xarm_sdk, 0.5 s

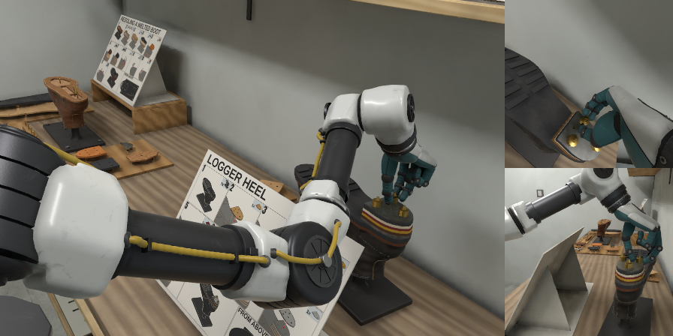R 512 -633 239, 0 0 -100, 71 -71 0, 17, tips 16 30 124, 23 63 125, 6 61 125, -10 43 56, -22 41 51. Base. Camera -267 -396 658, 90 4 -44, 7 -100 4
arm.set_servo_cartesian([511.9, -632.6, 238.8, 180.0, -0.2, 45.1])
arm.set_gripper_position(149)
arm.move_thumb(16.1, 30.3, 123.7)
arm.move_index(22.9, 63.4, 124.8)
arm.move_middle(5.8, 60.7, 125.0)
arm.move_ring(-10.1, 43.0, 56.0)
arm.move_little(-21.6, 41.3, 51.1)
base.move(0.0, 0.0, 0.0)

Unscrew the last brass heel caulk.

arm.set_servo_cartesian([513.6, -631.8, 237.9, 180.0, 0.1, -4.0])
arm.set_gripper_position(172)
arm.move_thumb(15.8, 29.9, 123.7)
arm.move_index(23.4, 63.8, 124.8)
arm.move_middle(5.8, 63.2, 125.0)
arm.move_ring(-10.1, 43.0, 59.5)
arm.move_little(-21.6, 39.3, 56.2)
